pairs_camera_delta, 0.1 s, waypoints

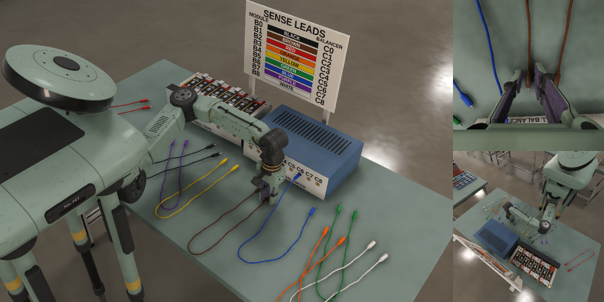R 142 156 1509, 0 75 67, -71 -47 52, 22. Base. Camera 1138, 0 -75 -67

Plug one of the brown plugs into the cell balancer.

position x=+0 y=+1 z=+1 rotation rx=+0.0 ry=+0.2 rz=-0.3 grip=-10 | base forward=+0 left=+0 turn_left=+0.0
